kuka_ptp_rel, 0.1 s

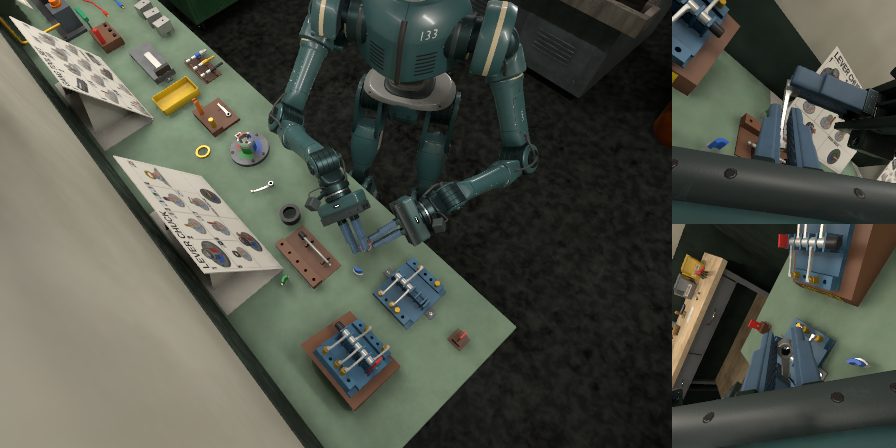R joints 58 11 -44 85 -137 58 46, 635 43 191, 64 60 -48, 31 -78 -55, 16. L joints 33 29 -32 101 -123 29 24, 600 70 167, 72 -68 -10, -51 -63 59, 8. Torso joints 435. Base. Camera 977 170 1062, -39 -20 -90, -32 94 -7

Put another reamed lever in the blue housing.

R: GRIP(0.1)
L: GRIP(0.0)
